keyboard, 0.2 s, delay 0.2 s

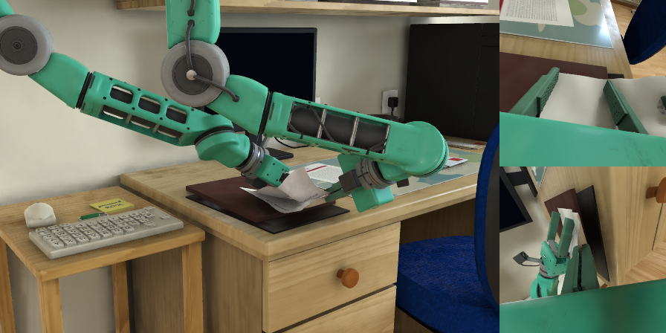R 148 312 1035, -52 53 67, 32 85 -42, 2. L 111 330 1148, 74 55 38, 46 0 -89, 80. Base. Camera 360, 0 23 97, 100 0 0

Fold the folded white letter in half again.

R> a1 r2 k1 l1 x2
